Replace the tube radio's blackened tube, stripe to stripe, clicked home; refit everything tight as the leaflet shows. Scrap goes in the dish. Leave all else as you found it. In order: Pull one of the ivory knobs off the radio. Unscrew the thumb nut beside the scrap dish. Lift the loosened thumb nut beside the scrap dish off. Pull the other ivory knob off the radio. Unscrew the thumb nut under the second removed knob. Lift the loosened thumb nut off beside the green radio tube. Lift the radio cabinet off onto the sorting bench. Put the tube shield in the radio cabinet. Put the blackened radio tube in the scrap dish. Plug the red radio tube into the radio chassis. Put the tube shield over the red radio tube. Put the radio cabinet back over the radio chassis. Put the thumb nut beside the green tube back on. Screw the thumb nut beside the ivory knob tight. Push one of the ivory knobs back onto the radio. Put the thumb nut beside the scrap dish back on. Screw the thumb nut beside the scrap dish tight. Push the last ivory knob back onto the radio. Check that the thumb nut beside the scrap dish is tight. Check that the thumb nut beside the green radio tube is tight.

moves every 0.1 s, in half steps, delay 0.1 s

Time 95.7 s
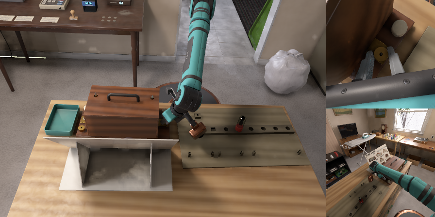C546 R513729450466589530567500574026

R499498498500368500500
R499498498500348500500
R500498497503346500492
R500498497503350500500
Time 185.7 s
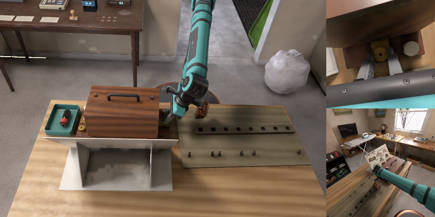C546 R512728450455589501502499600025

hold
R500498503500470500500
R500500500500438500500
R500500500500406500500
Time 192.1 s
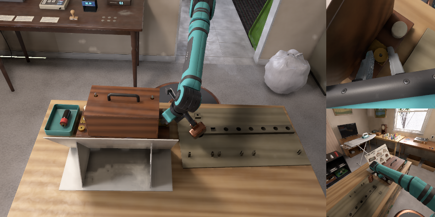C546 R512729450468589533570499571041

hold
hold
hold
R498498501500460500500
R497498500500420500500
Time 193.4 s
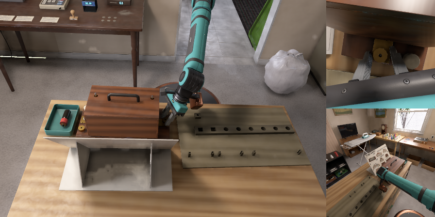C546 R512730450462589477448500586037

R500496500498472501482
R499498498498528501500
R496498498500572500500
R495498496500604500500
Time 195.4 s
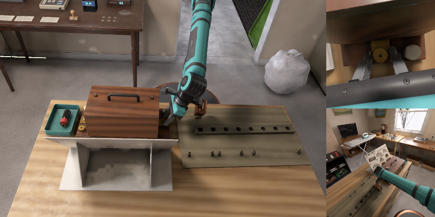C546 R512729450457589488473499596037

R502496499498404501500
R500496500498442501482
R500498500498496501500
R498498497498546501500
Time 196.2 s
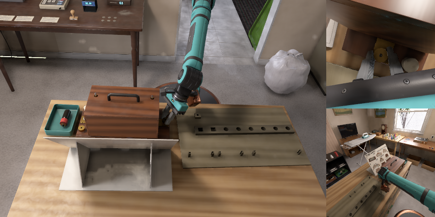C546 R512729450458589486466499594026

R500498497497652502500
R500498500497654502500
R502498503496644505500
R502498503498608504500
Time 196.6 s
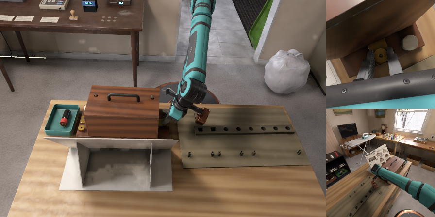C546 R512729450460590521542498591025

R501498502496564505515
R500498500498498504512
R500498500497436502500
R501496502498386501500
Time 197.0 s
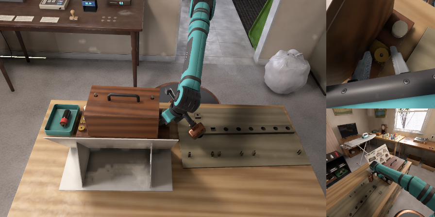C546 R512730450467589531568499574037

R500496500498354501500
R502496499498346501500
R500498497498348501500
R502496499498356501500
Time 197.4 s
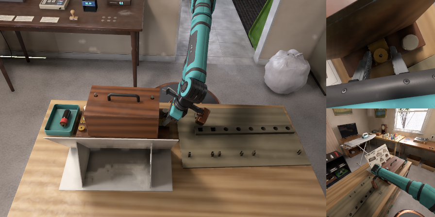C546 R512730450455589502503500600037

R502496499498368501500
R504496499498384501500
R502496499498418501500
R500496500498460501482
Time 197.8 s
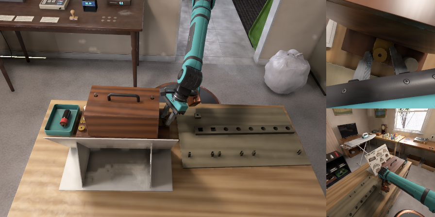C546 R512729450464589473439500580037

R499498498498516501500
R498498497500564500500
R496498498500600500500
R495498496500622500500
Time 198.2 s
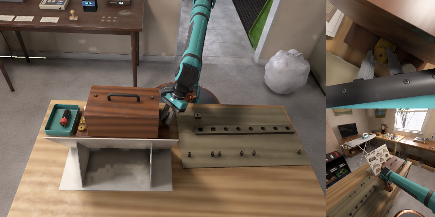C546 R512729449463589475444500583026

R496498495498636501492
R498498497497648502500
R499498498497654502500
R500498503498648504500
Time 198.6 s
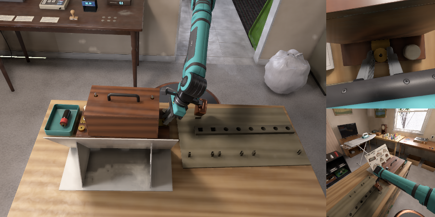C546 R512729450456590507511498599026

R501498504496628505500
R501498502496586505500
R501498502498548504514
R500498500498520504513
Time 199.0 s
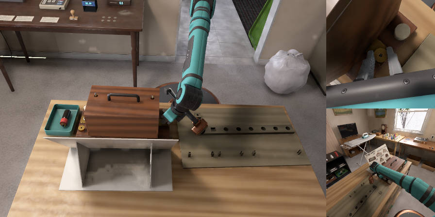C546 R512729451468589531567498574026

hold
hold
hold
hold
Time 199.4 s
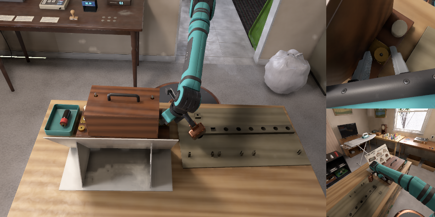C546 R512729450468589533571500570039

R500498503500462500500
R498500501500420500503
R498498501500378500500
R500496500498354501497
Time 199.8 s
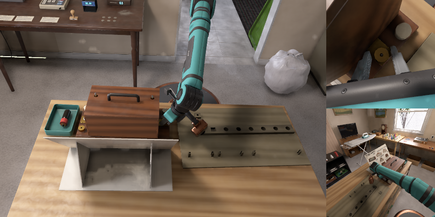C546 R512730450461589522547499588042

R502496499498346501500
R502496499498348501500
R502496499498358501500
R503496498498370501500
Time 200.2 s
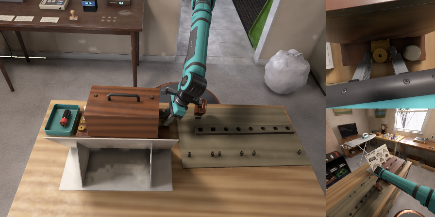C546 R512730450456589491480499598037

R503496498498392501500
R502496499498426501500
R500496500498472501482
R499498498498526501500
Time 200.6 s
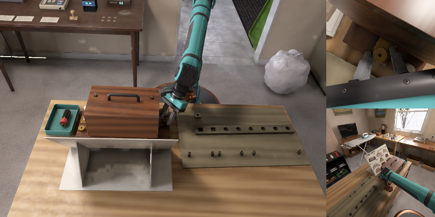C546 R512730450467589470432500573037

R498498497500570500500
R495498496500604500500
R495498496500624500500
R496498495498640501492
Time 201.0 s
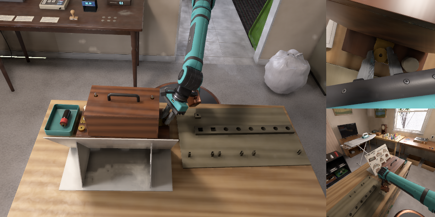C546 R512729450459589483459499591026

R496498495497652502500
R499498498497656502500
R500498503496650505500
R501498504496624505500
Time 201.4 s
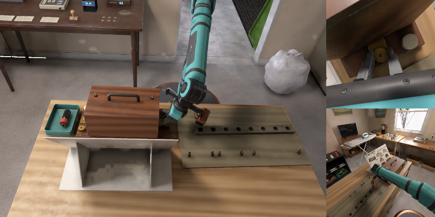C546 R512729450459590517535498594026

R501498504498582504500
R500498503498524504514
R498498501498460504512
R499498498498406504500
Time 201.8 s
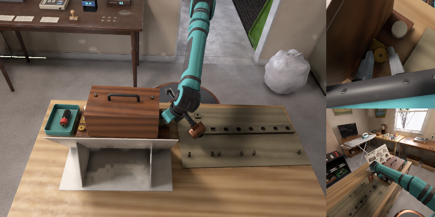C546 R512730450467589531566499575038

R500496500497366502500
R502496499498348501500
R502496499498346501500
R502496499498352501500
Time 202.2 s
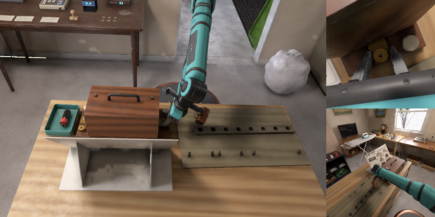C546 R512730450456589505511499599037

R502496499498364501500
R502496499498374501500
R502496499498404501500
R502496499498442501482
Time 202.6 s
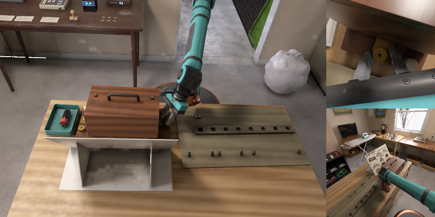C546 R512730450465589472438500579037

R499498498498496501500
R497498500500546500500
R496498498500586500500
R495498496498614501500
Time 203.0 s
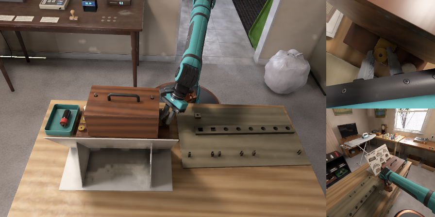C546 R512730450463589476445500583026

R496498495498630501492
R496498495498644501500
R498498497497654502500
R500498500498654504500
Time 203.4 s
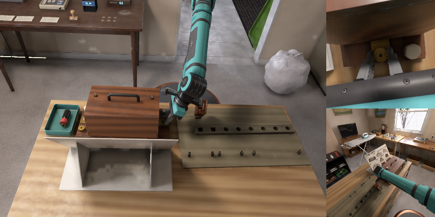C546 R512730450456590503503498600026

R501498504498644504500
R501498504498608504500
R500498503498562504514
R498498501498498504512
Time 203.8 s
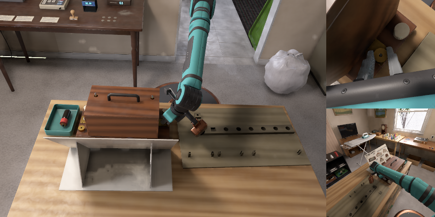C546 R512730451469589532569498572027

R499498498498436504500
R500496500497386502500
R500496500498356501500
R500496500498346501500
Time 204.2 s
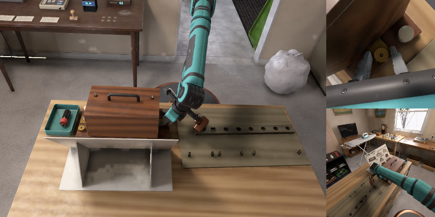C546 R512730450458589516534499594038

R502496499498348501500
R503496498498356501500
R503496498498368501500
R503496498498384501500
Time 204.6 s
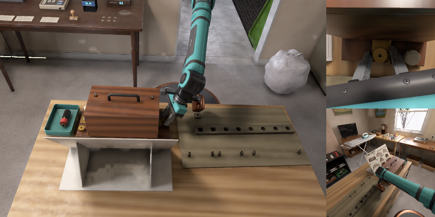C546 R512730450459590482458500591038

R502496499498418501500
R500496500498460501482
R499498498498516501500
R498498497498564501500
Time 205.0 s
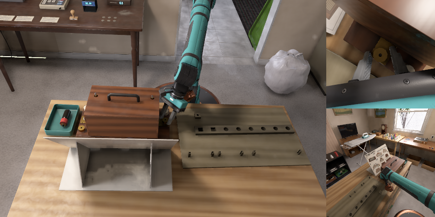C546 R512729449467589469432500573026

R495498496500600500500
R495498496500622500500
R496498495498636501492
R496498495498648501500
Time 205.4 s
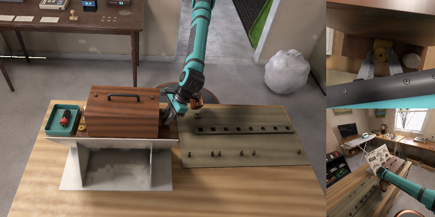C546 R512729450456590493482498598026

R498498497497654502500
R500498503498648504500
R501498504496626505500
R501498504496586505500
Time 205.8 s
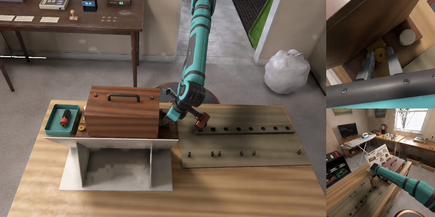C546 R512729451464590526555498583026

R500498503498548504514
R501498502498520504513
R501498502
hold
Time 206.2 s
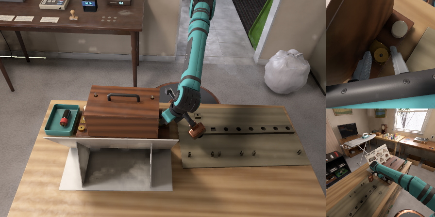C546 R512730451469589533571499571039

hold
hold
R498498501500462500503
R498500501500420500500
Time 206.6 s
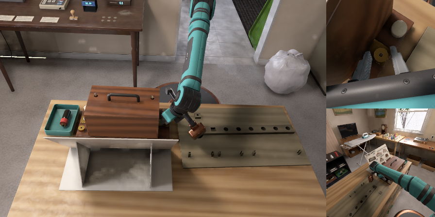C546 R512730450468589532569500572042

R498498501498378501496
R500496500498354501500
R500496497498348501500
R502496496498350501500
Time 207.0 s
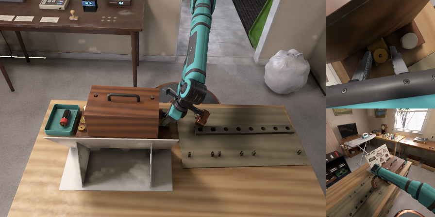C546 R512730450456589509519500598038

R503498498498358501500
R503496498498368501500
R503496500498390501500
R500496500498426501500
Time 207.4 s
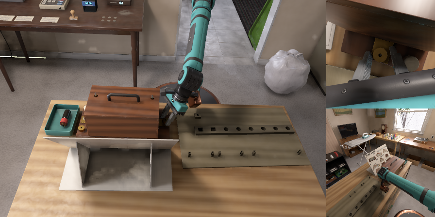C546 R512730450462589477448500586038

R500496500498472501482
R499498498498528501500
R498498497500572500500
R496498495500604500500
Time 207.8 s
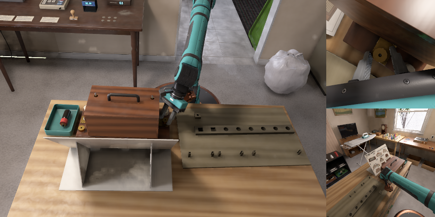C546 R512730449464589473441500581031

R498498497500622500500
R498498497498638501500
R498498497498650501500
R500498500498654501500
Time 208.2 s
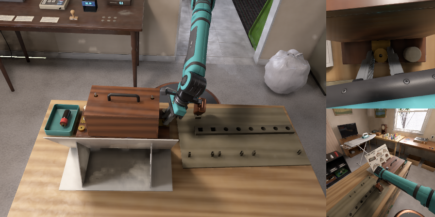C546 R512730450455589503505499600027

R502498503498650504490
R502498503498624504500
R502498503498582504500
R500500503497524502514
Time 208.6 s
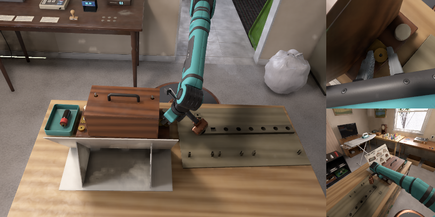C546 R512730451468589532568498574026

R497500502497458502511
R497500500497404502500
R500496500498364501500
R502496499498348501500
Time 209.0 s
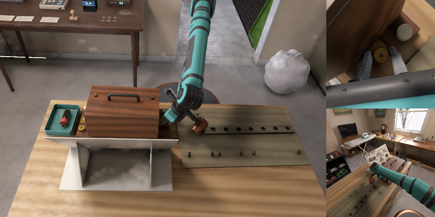C546 R512730450459589519541500591037

R502496499498346501500
R502496499498352501500
R502496499498362501500
R502496499498374501500
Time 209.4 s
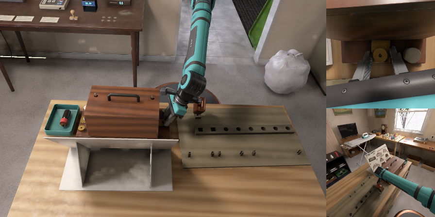C546 R512730450458590484465500594037

R502496499498404501500
R502496499498442501482
R499498498498496501500
R498498497498546501500
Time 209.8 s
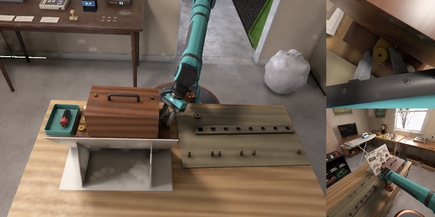C546 R512730449467589469431500572027

R496498498500586500500
R495498496500614500500
R495498496500630500492
R496498495498644501500
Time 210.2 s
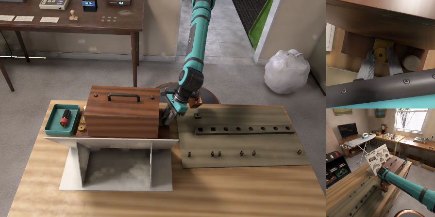C546 R512730450458590486466499594026

R498498497497654502500
R500498500498654504500
R501498504498646504500
R501498504499608506500
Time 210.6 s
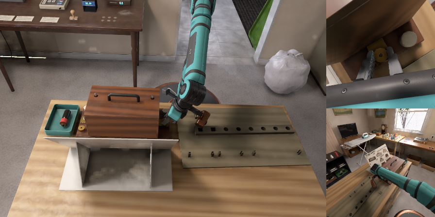C546 R512730450461590520542498591026

R500498503499562506514
R498498501498496504512
R499498498497436502500
R500496500498386501500
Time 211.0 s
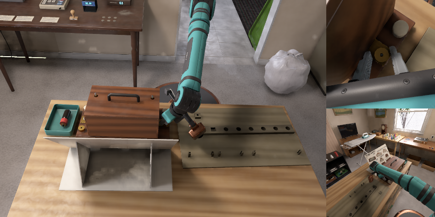C546 R512730450467589531567499574037

R500494500498356501500
R502496499498346501500
R502496499498348501500
R502498499498356501500
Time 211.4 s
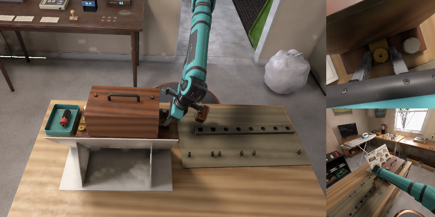C546 R512730450455589498493499600037

R502496499498368501500
R503496498498384501500
R502496499498418501500
R500496500498460501482
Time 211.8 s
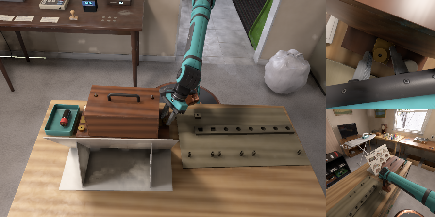C546 R512730450466589471435500576037

R499498498498518501500
R498498497498564501500
R496498498500600500500
R496498495500620500500
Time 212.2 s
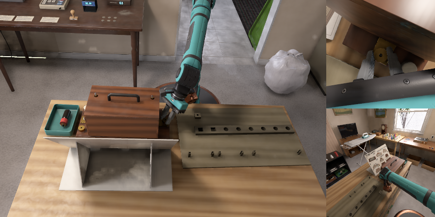C546 R512730450461589478450499587026

R496498495498636501492
R496498495498648501500
R498498497497654502500
R500498500496648505500
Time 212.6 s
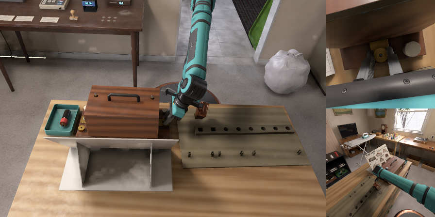C546 R512730450456590507511498599026

R501498504496628505500
R501498504496586505500
R501498502498546504515
R500498500498520504513
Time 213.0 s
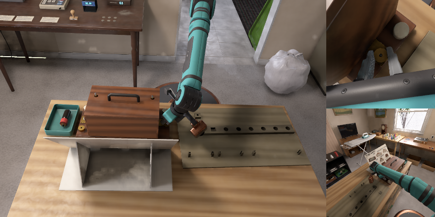C546 R512730451468589532569498572029

R500498500
hold
hold
hold
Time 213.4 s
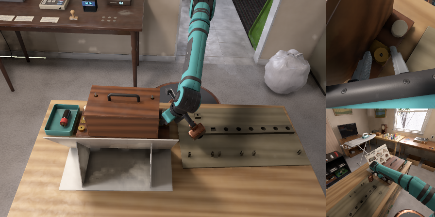C546 R512730450468589533571500570039

R500498503500460500500
R498498501500420500503
R498498501500378500500
R500496500498354501496
R502498499498346501500
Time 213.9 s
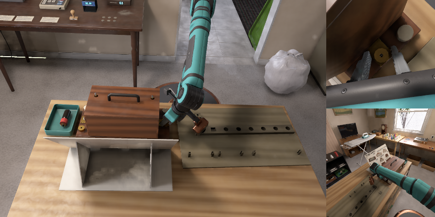C546 R512730450460589522547499588042

R503496498498348501500
R503496498498358501500
R503496498498370501500
R503496498498392501500
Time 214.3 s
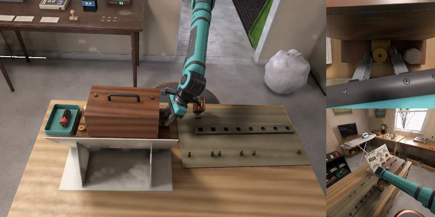C546 R512730450457589487471500596037

R500496500498426501500
R500496500498472501482
R499498498500526500500
R496498498500572500500
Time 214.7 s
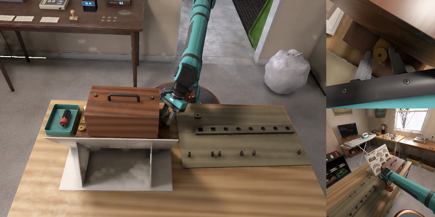C546 R512730449467589469431500573026

R496498498500604500500
R495498496500624500492
R496498495498638501500
R496498495498650501500
